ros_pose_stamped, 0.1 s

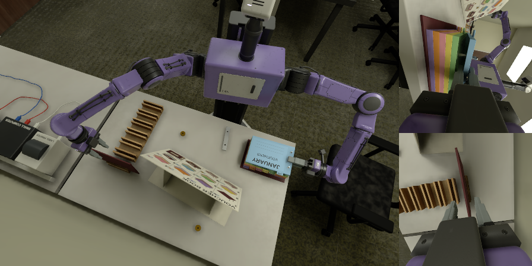R 532 -533 197, 4 26 -97, 98 -18 0, 42. L 367 301 77, -16 -98 -7, -1 -7 100, 14. Base. Camera 775 -68 1048, -43 -8 -90, -19 98 1
right_pose: {position: {x: 0.5318, y: -0.5327, z: 0.1968}, orientation: {x: -0.760, y: -0.637, z: -0.100, w: 0.085}}
right_gripper: {position: 0.0425}
left_pose: {position: {x: 0.3665, y: 0.3014, z: 0.0771}, orientation: {x: 0.729, y: -0.057, z: -0.057, w: 0.680}}
left_gripper: {position: 0.0140}
base: {forward: 0.0000, left: 0.0000, turn_left: 0.000}

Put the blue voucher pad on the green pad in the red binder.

right_pose: {position: {x: 0.5326, y: -0.5273, z: 0.1776}, orientation: {x: -0.760, y: -0.637, z: -0.100, w: 0.086}}
left_pose: {position: {x: 0.3690, y: 0.3155, z: 0.0780}, orientation: {x: 0.729, y: -0.057, z: -0.057, w: 0.680}}
left_gripper: {position: 0.0138}
base: {forward: 0.0000, left: -0.0001, turn_left: 0.000}
